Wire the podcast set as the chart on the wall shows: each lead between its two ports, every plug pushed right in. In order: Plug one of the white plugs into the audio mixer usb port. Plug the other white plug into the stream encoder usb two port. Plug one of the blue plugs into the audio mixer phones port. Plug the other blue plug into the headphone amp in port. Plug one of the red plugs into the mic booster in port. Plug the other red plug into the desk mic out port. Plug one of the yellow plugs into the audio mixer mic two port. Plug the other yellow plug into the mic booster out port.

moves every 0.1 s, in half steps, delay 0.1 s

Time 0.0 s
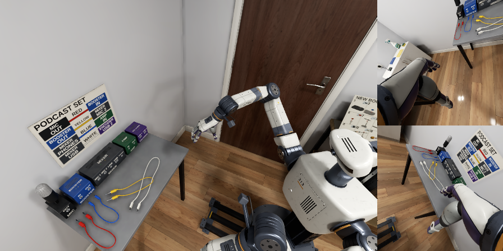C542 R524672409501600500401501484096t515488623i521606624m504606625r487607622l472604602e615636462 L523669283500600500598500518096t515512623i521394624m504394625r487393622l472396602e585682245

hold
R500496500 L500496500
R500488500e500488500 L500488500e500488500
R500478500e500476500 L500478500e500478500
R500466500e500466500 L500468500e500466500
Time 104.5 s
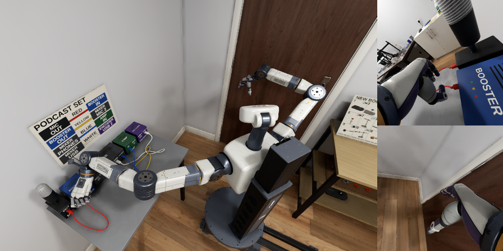C542 R610678540500600499457501590096t515488623i521606624m504606625r487607622l472604602e687642468 L373718350496598483514518598015t517474606i517432607m507456574r490460566l479461560e455676347

L558498575508450499500e496448566
L558498573508450499500e501456563
L558498573510450501500e504460555
L560498574510450501500e505464547
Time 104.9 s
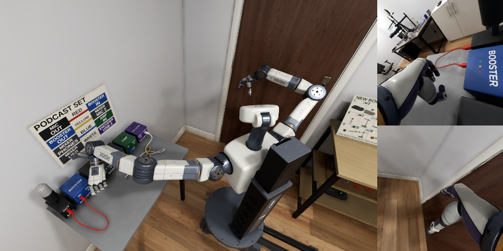C542 R610678540500600499457501590096t515488623i521606624m504606625r487607622l472604602e687642468 L386718365502599488477512597015t517474606i517432607m507456574r490460566l479461560e454666360

L562496572510450501500e508464542
L560496572508450501500e511468536
L559504569508450503500e509470532
L557518565508450503500e512472526
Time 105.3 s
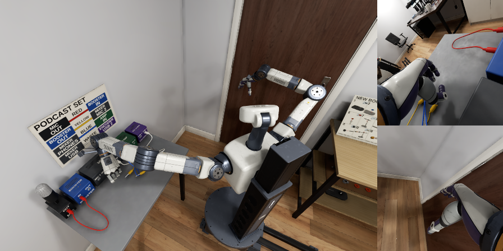C542 R610678540500600499457501590096t515488623i521606624m504606625r487607622l472604602e687642468 L400717381502600494443506582015t517474606i517432607m507456574r490460566l479461560e456658369

L546532555508454503500e509480524
L532540543506462503500e502496514
L520538531504474503500
L513528518504486503500
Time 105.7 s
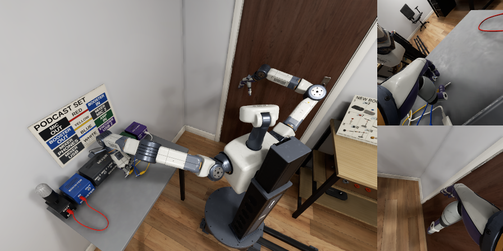C542 R610678540500600499457501590096t515488623i521606624m504606625r487607622l472604602e687642468 L410725394500600499418501558015t517474606i517432607m507456574r490460566l479461560e457655374

L509514509502494500500
L504504503
hold
hold
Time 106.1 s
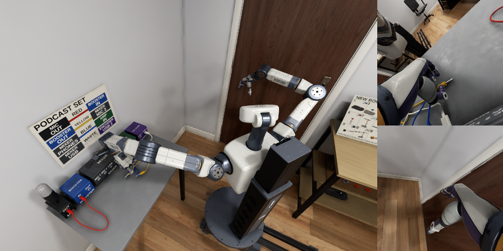C542 R610678540500600499457501590096t515488623i521606624m504606625r487607622l472604602e687642468 L412727396500600500416500554015t517474606i517432607m507456574r490460566l479461560e457655374

L498512498502500500500
L497524495502502500500
L497536495
L498538498500502500500
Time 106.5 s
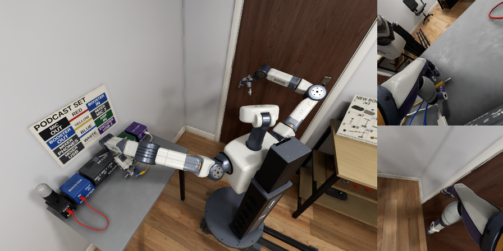C542 R610678540500600499457501590096t515488623i521606624m504606625r487607622l472604602e687642468 L411731395500600501416499555015t517474606i517432607m507456574r490460566l479461560e457656374

L503532505
L507524509
L510514516
L512508518
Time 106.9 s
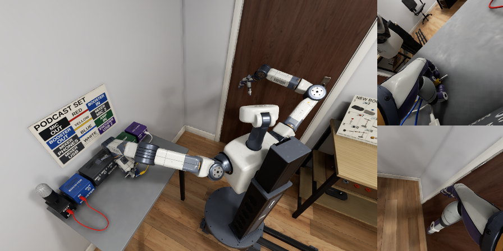C542 R610678540500600499457501590096t515488623i521606624m504606625r487607622l472604602e687642468 L412737396500600501417499555015t517474606i517432607m507456574r490460566l479461560e455659375

L512504518
L510504514i500499501
L505504509
hold
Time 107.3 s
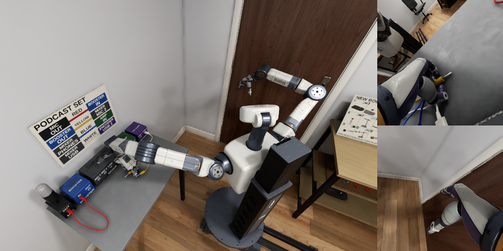C542 R610678540500600499457501590096t515488623i521606624m504606625r487607622l472604602e687642468 L414738399499600500417499555015t518474606i517433607m507456574r490460566l479461560e455658376

hold
Li499498502
hold
Lt500495501i500503502
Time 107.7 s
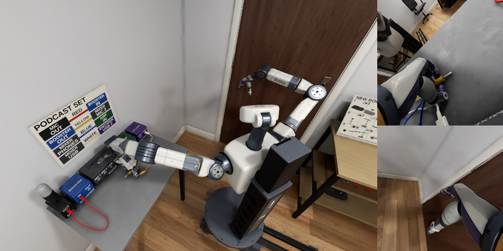C542 R610678540500600499457501590096t515488623i521606624m504606625r487607622l472604602e687642468 L414738400500600501417499555015t518474606i517433607m507456574r490460566l479461560e456658376

Lt500495500i500504501
Li500504501
Lt500498500i501505501
hold
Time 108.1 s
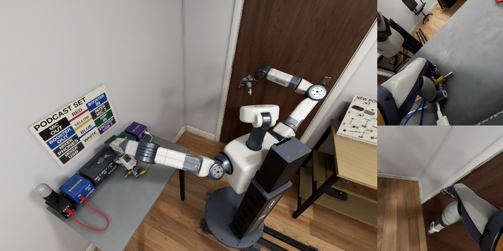C542 R610678540500600499457501590096t515488623i521606624m504606625r487607622l472604602e687642468 L415738400500600500417499555007t518469606i518437607m507456574r490460566l479461560e456658376

Lt500498500i501504500
Lt500497500i500505500
hold
Lt500498499i500503499
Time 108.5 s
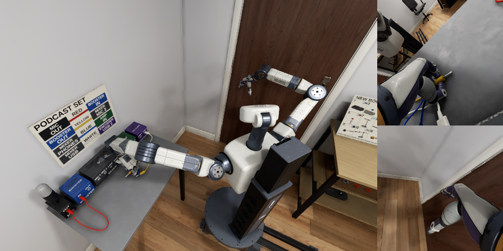C542 R610678540500600499457501590096t515488623i521606624m504606625r487607622l472604602e687642468 L415738400500600500417499555004t517468607i518441608m507456574r490460566l479461560e456658376

Lt501490495i502509495m500500497r500500497l500500498
Lt502483491i503515491
Lt502482490i503516491m500500497r500500497l501500497
Lm500500497r500500497
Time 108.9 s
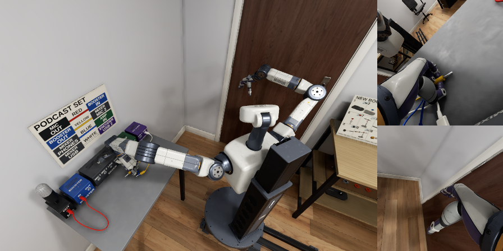C542 R610678540500600499457501590096t515488623i521606624m504606625r487607622l472604602e687642468 L415738400500600501417499555001t517466605i519442606m507456571r490460563l479461557e456658376

Lm500500497l501499498
Li502516491m500500497r500500497l500500498
L497498495m500500497r500500497l500500498
L493492491500502500500
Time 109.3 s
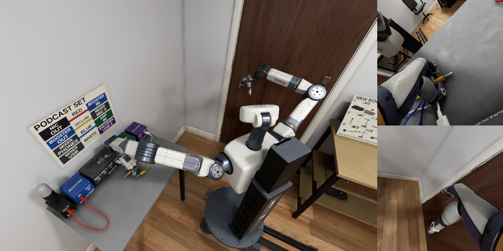C542 R610678540500600499457501590096t515488623i521606624m504606625r487607622l472604602e687642468 L414738400500600500417499555001t517465606i520442607m507456568r490460560l479460555e456658376

L490482486500506500500t503483490i502517490m500500497r500499497l500499498
L488474484500512500500
L488472482500524500500m500500497l500499498
L489474480500534500500m500499498r499499499
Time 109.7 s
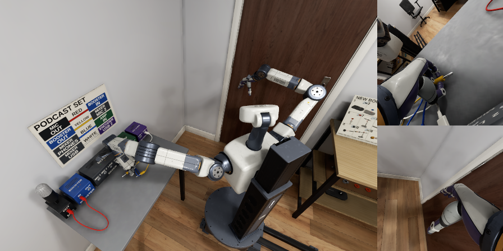C542 R610678540500600499457501590096t515488623i521606624m504606625r487607622l472604602e687642468 L412733396500600501423499564001t517465606i519442607m507456564r491459557l479459552e457656374

L488478482500544500500
L488480484500550500500
L488484482500554500500r500498499l500499499
L489486480500554500500
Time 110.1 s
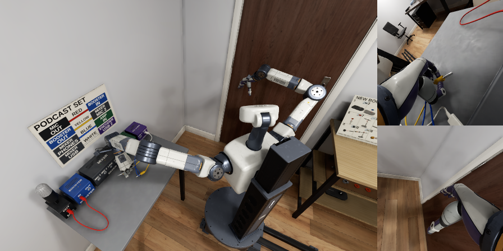C542 R610678540500600499457501590096t515488623i521606624m504606625r487607622l472604602e687642468 L409729392500600501450499587001t517465606i519442607m507455563r490458556l478459551e459652371

L489490478500554500500
L487494476500552500500
L485498476500552500500
L485500476498552500500
